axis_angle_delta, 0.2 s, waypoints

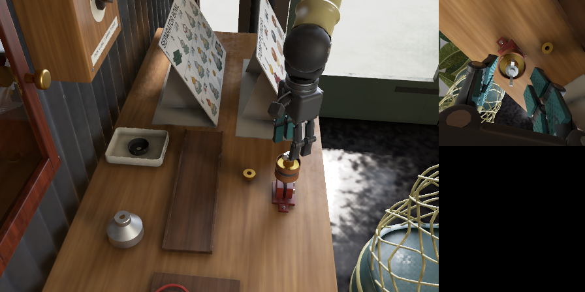R 641 101 956, -1 1 -100, 45 -89 -1, 52. Base. Camera 801 801 1585, 0 -74 -68, -100 -1 1

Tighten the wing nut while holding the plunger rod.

position: 0.0 0.0 -0.5; rotation: 0.03 0.00 1.00 3.0; gripper: 4.1
base: 0.0 0.0 0.0
